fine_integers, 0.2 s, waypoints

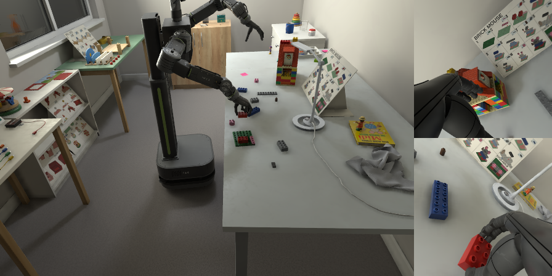R 359 -510 808, -1 2 -100, 100 -5 -1, 42, tips 13 12 104, 20 67 105, 6 67 105, -8 36 47, -18 35 43. L 516 -58 1071, 0 0 -100, -100 0 0, 81, tips 13 10 103, 18 -89 104, 3 -90 105, -11 -90 102, -24 -88 86. Base. Camera 104 -1810 1527, 4 84 -55, 99 -8 -6
35854,-51039,80784,-22595,-21477,-82,4245,1254,1209,10413,1978,6712,10532,588,6715,10536,-809,3584,4708,-1820,3500,4323,51611,-5811,107057,22223,-22201,-44,8060,1263,1033,10330,1774,-8904,10425,332,-8953,10525,-1055,-9011,10210,-2366,-8787,8574,0,0,0

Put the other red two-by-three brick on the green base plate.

34175,-57980,80832,-22171,-22224,76,2834,1400,2836,10141,1916,5967,10457,559,5922,10329,-816,3600,4686,-1770,3420,4388,51602,-5833,107064,22229,-22203,-40,8060,1263,1033,10330,1774,-8904,10425,332,-8953,10525,-1055,-9011,10210,-2366,-8787,8574,28,111,-5
